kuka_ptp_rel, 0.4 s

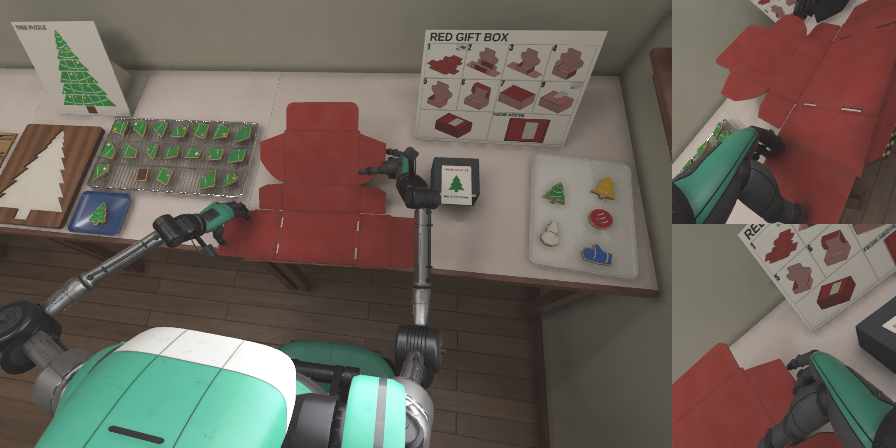R joints 36 12 -6 82 39 -57 66, 679 -144 898, 32 86 -39, 80 -47 -37, 72, tips 15 -12 123, 15 105 123, 6 44 75, -10 40 66, -21 39 60. L joints 61 75 -75 114 64 -39 14, 479 249 816, 1 0 -100, -86 51 -1, 84, tips 15 2 124, 21 -95 125, 4 -99 125, -12 -95 122, -27 -94 107. Torso joints 237. Base. Camera 149 -210 1764, 36 16 -92, 13 -98 -12

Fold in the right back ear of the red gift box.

R: PTP_REL {A1 -0.58, A2 -0.35, A3 -0.05, A4 2.63, A5 1.20, A6 -0.54, A7 -0.36}
R: GRIP(71.6)
L: PTP_REL {A1 -0.02, A2 0.06, A3 0.00, A4 0.04, A5 0.02, A6 0.05, A7 -0.02}
L: GRIP(69.4)
L: SET_thumb({thumb_x -0.6, thumb_y -1.6, thumb_z -0.1})
L: SET_middle({middle_x -0.5, middle_y 4.5, middle_z 0.3})
